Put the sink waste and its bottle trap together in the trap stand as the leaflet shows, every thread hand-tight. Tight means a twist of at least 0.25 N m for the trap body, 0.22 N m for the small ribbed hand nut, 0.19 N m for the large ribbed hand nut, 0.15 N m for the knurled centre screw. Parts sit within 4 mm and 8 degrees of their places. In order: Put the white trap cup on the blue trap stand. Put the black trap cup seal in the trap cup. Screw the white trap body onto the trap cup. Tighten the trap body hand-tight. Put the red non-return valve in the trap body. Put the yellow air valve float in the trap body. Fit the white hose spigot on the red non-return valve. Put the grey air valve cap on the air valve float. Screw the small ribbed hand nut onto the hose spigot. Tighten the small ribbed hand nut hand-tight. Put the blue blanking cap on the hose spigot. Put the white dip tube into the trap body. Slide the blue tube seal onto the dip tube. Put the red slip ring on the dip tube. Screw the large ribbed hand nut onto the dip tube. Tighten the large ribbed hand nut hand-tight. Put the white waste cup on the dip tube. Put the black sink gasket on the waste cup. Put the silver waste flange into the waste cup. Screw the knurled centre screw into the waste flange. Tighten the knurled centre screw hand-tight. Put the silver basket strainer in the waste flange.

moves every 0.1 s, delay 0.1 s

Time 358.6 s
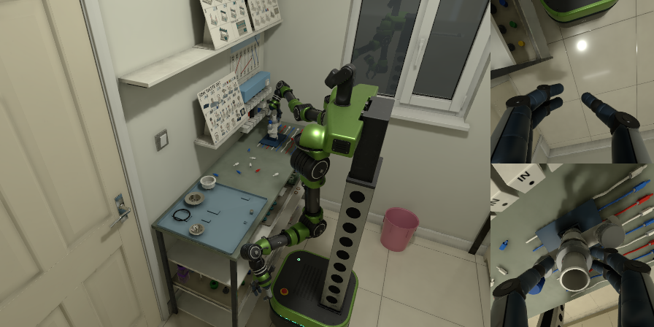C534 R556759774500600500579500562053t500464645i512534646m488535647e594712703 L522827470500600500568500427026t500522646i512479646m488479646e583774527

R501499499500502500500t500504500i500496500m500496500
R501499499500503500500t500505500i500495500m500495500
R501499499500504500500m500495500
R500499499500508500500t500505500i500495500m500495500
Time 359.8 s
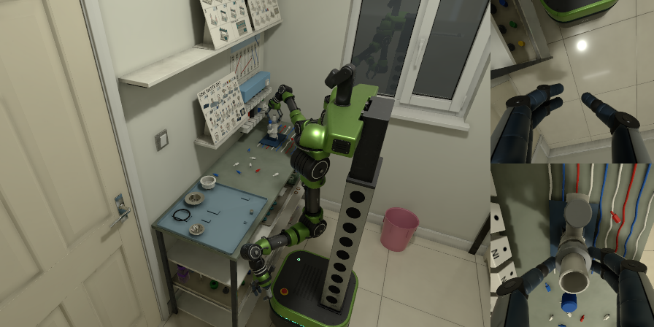C534 R556760775501600499591499458043t500470645i512530646m488531646e596733692 L522827470500600500568500427026t500522646i512479646m488479646e583774527

R500498499502552501500
hold
R500498499501513500500
hold
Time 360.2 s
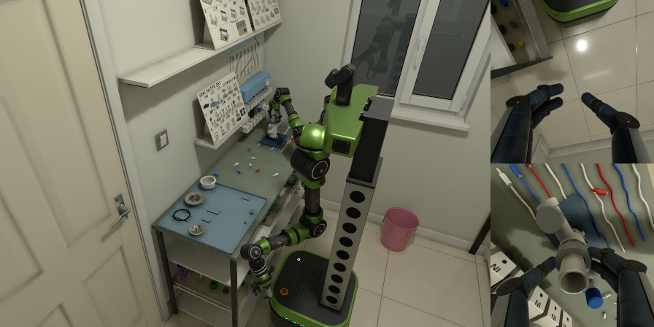C534 R556760775500600500556500417043t500470645i512530646m488531646e593739687 L521827470500600500568499427026t500522646i512479646m488479646e583774527

hold
hold
R500498499501499500500t500511498i500491498m500490498
R500498498501497500500t500504500i500497500m500497500
R500498498500495500500t500499500i500501500m500501500
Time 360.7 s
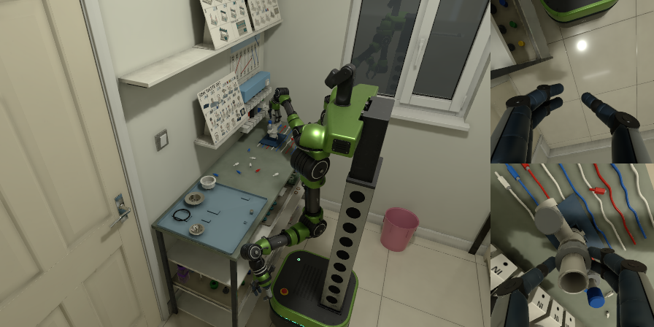C534 R556760775500600500555500416043t500470645i512530646m488531646e593739687 L522827470500600500568500427026t500522646i512479646m488479646e583774527

R501499498500490500500t500498500i500502500m500502500
R501499498500473500500t500497500i500503500m500503500
R501499498500454500500i500503500m500503500
R500499498500438500500m500502500
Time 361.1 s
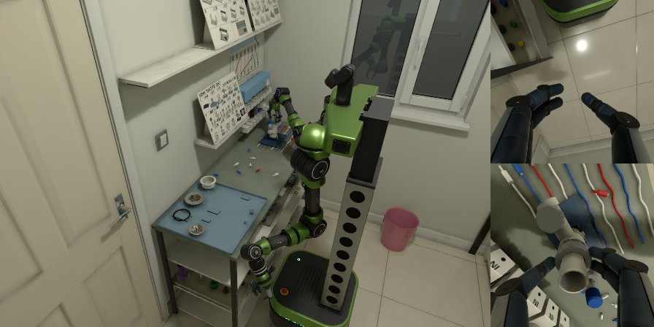C534 R556760775501600500564499423048t500467645i512532646m488533647e593739687 L522827470500600500568500427026t500522646i512479646m488479646e583774527

R500499498500431501500
R500498499500428501500t500499500
R500497499500427502500
R500497499500427502500t500499500
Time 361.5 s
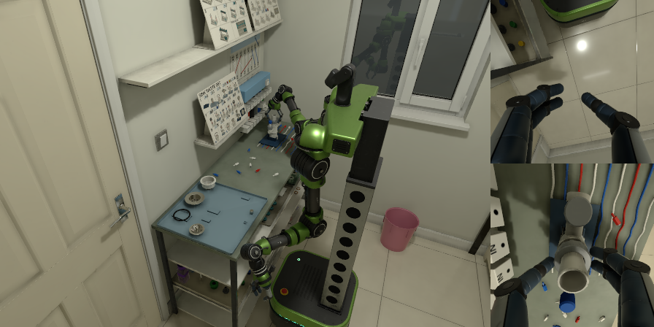C534 R556760775502600500598498482052t500466645i512534646m488535647e596732693 L522827470500600500568500427026t500522646i512479646m488479646e583774527

R500497498499431502500t500499500i500501500
R500497497499449502500
Rt500499500
hold
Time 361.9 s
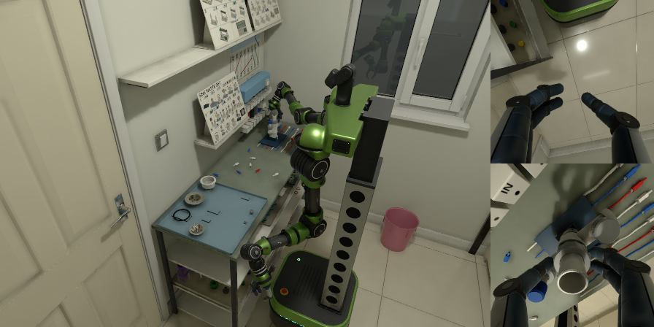C534 R556760775501600500585499552053t500465645i512534646m488535647e594715701 L522827470500600500568500427026t500522646i512479646m488479646e583774527

R500498498
hold
hold
R500499498500501500500t500504500i500496500m500496500
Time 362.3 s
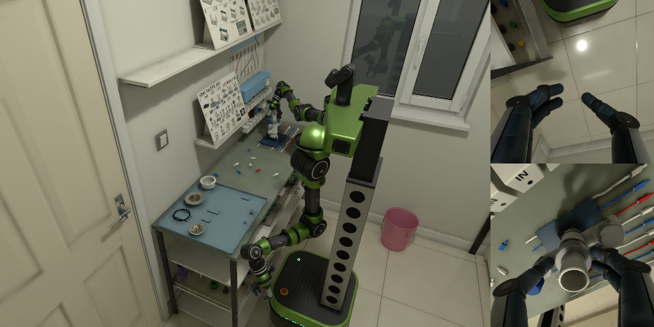C534 R556760775500600500579500561053t500464645i512535646m488535647e594712703 L522827470500600500568500427026t500522646i512479646m488479646e583774527

R500498499500503500500t500505500i500495500m500495500
R501498499501504500500m500495500
R501499499501508500500t500505500i500495500m500495500
R501499499500525500500t500503500i500498500m500497500
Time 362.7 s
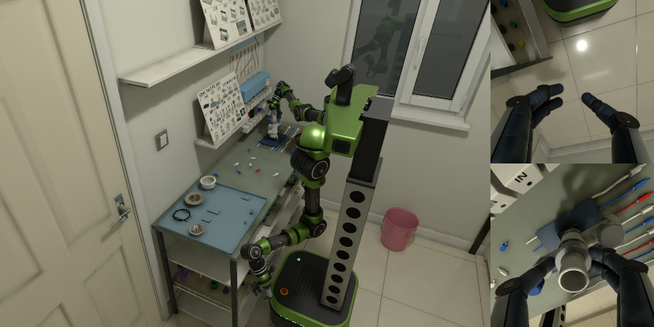C534 R556760775500600500580500560047t500468645i512532647m488532647e594712702 L522827470500600500568500427026t500522646i512479646m488479646e583774527

R500499499500546500500t500509498i500494499m500493498
R500499499500562500500t500514496i500490498m500489497
R500499499500570500500t500515496i500489498m500488497
R500499498501572501500t500516496i500488497m500487497
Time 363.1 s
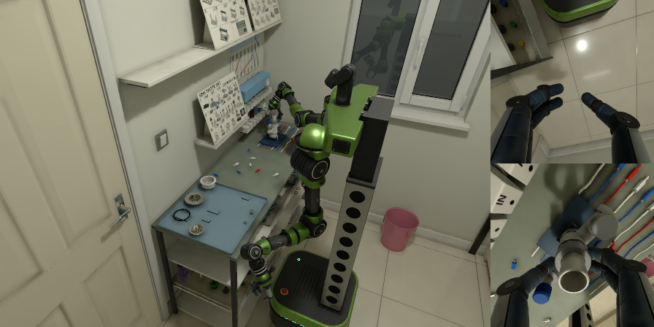C534 R556760775501600500597499525044t500469645i512530647m488531647e595723698 L522827470500600500568500427026t500522646i512479646m488479646e583774527

R500499498501573501500
R500499498501573501500
R500499499501570501500
R500498500501552501500
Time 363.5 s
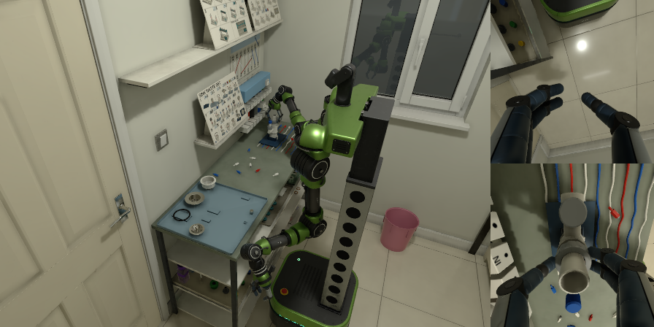C534 R556760775501600499586499449043t500470645i512530646m488531647e595736690 L522827470500600500568500427026t500522646i512479646m488479646e583774527

hold
R500498499501513500500
hold
hold
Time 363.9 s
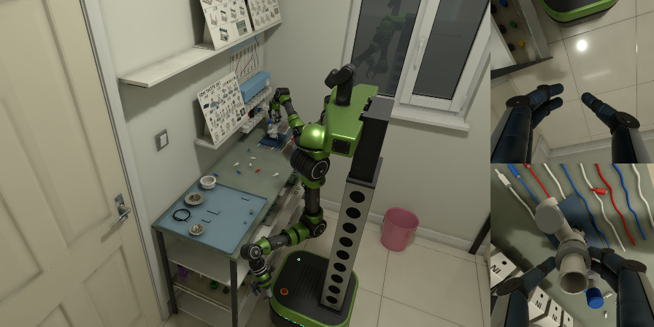C534 R556760775500600499556500417043t500470645i512530646m488531647e593739687 L521827470500600500568499427026t500522646i512479646m488479646e583774527

hold
R500498499500499500500t500511497i500491498m500490498
R500498499500497500500t500504499i500497499m500497499
R500498499500495500500t500499500i500501500m500501500
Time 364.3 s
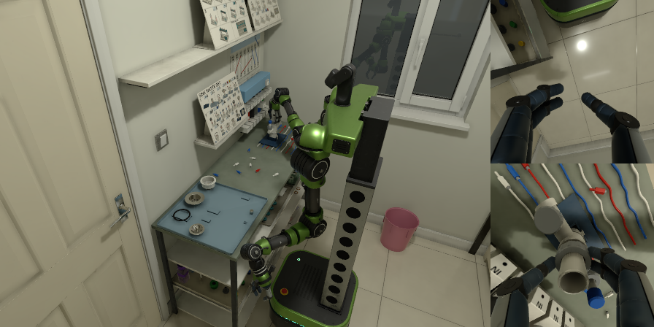C534 R556760775500600500555500416044t500470645i512530646m488531647e593739686 L522827470500600500568500427026t500522646i512479646m488479646e583774527

R501498498501490500500t500498500i500502500m500502500
R501498498500473500500t500497500i500503500m500503500
R500499498500454500500t500497500i500503500m500503500
R500499498500438500500
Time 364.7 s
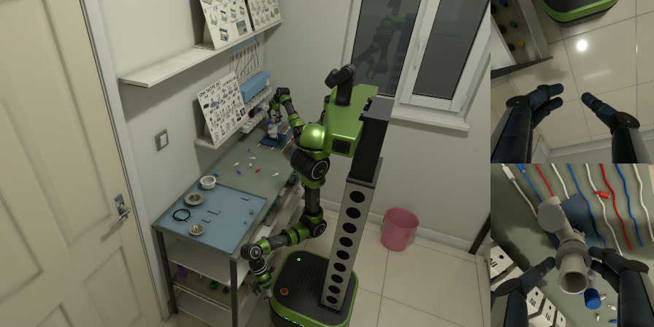C534 R556760775501600500568499427049t500467645i512533646m488533647e593739687 L522827470500600500568500427026t500522646i512479646m488479646e583774527

R500499498500431501500
R500498499500428501500i500501500
R500498499500427502500t500499500
R500497498500427502500
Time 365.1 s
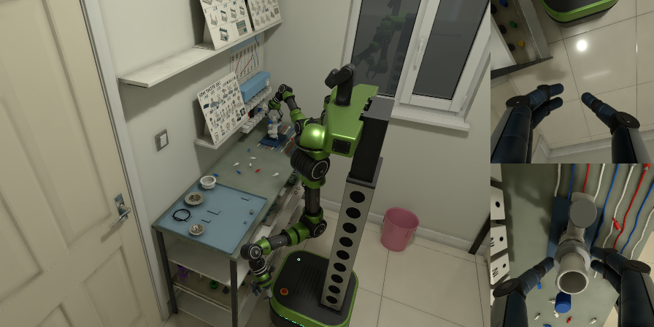C534 R556760775502600500600498491052t500465645i512534646m488535647e596732693 L522827470500600500568500427026t500522646i512479646m488479646e583774527

R500497497499431502500t500499501
R500497497499449502500
hold
hold
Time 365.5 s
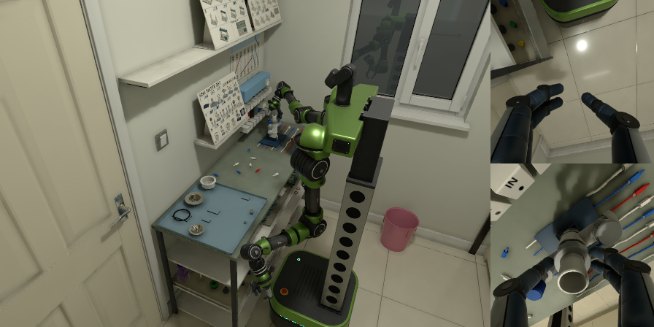C534 R556760775501600500583499556054t500464646i512535646m488535647e594715701 L521827470500600500568500427026t500522646i512479646m488479646e583774527

R500498498
hold
hold
R500498499500501500500t500504500i500496500m500496500
R500498499501503500500t500505500i500495500m500495500
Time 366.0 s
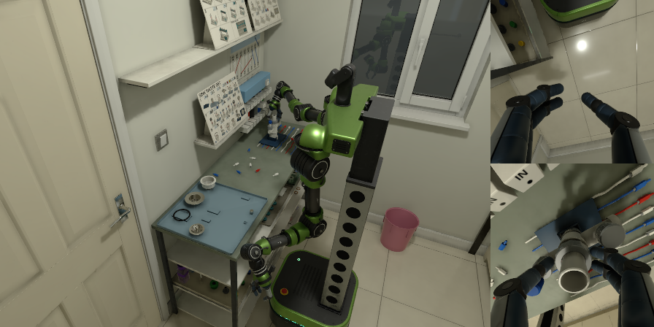C534 R556760775500600500579500561054t500464646i512535646m488535647e594712703 L522827470500600500568500427026t500522646i512479646m488479646e583774527

R501498499501504500500t500505500m500495500
R501499498500508500500t500505500i500495500m500495500
R501499499500525500500t500503499i500498500m500498500
R500499499500546500500t500509498i500494499m500493499
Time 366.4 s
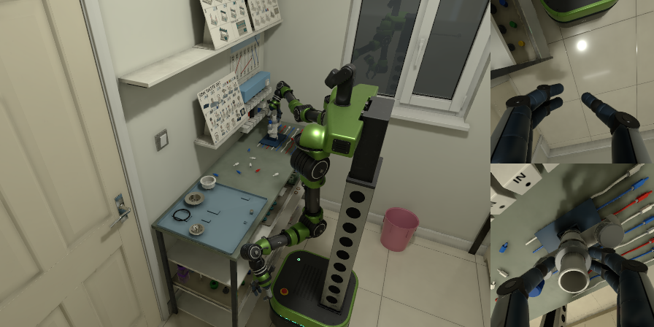C534 R556760775500600500581500558046t500468646i512531647m488532647e594713702 L522827470500600500568500427026t500522646i512479646m488479646e583774527

R500499499500562500500t500515496i500490498m500489498
R500499499500570500500t500516495i500489497m500488497
R500499499501572501500t500516496i500488497m500487497
R500499499501573501500i500487497m500486497
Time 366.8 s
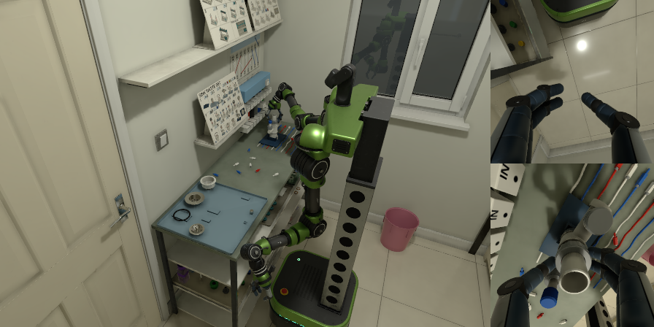C534 R556760775501600500599499516044t500470645i512530647m488531647e596727696 L522827470500600500568500427026t500522646i512479646m488479646e583774527

R500499499501573501500
R500499499501570501500
R500498499502552501500
R499498499
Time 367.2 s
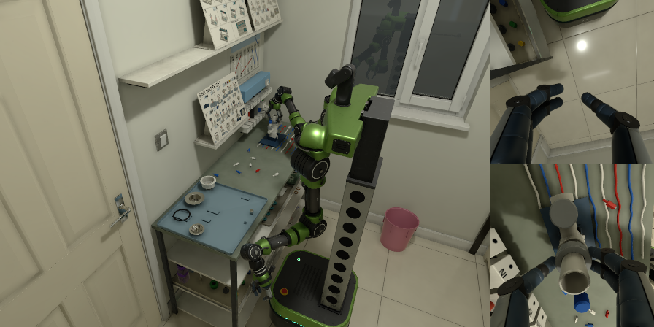C534 R557760775501600499575498433043t500470645i512530646m488531647e594738689 L522827470500600500568500427026t500522646i512479646m488479646e583774527

hold
hold
hold
hold
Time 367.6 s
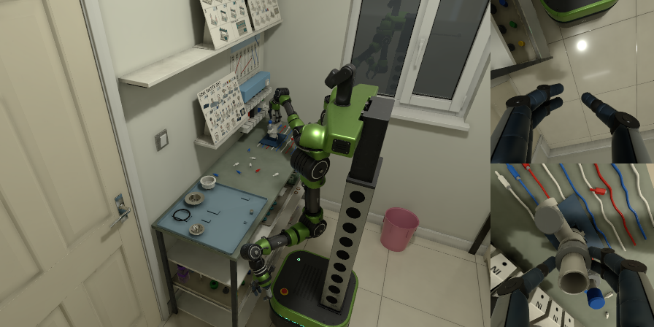C534 R556760775500600500555500417043t500470645i512530646m488531647e593740686 L521827470500600500568500427026t500522646i512479646m488479646e583774527

R500498499500499500500t500511497i500491498m500490498
R500498499500497500500t500504499i500497499m500496499
R500498499500495500500t500499500i500501500m500501500
R501498498500490500500t500498500i500502500m500502500
